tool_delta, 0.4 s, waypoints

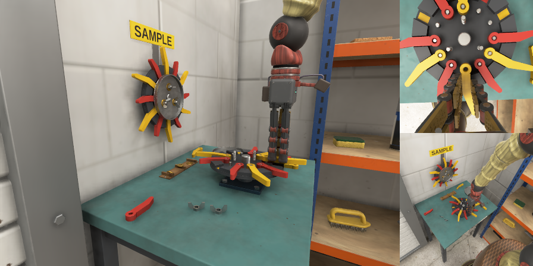R 198 160 518, 0 100 0, 48 0 88, 15. Base. Camera 260, 0 21 98, 100 0 0

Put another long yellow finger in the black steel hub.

R499501507500500500494 B500500500
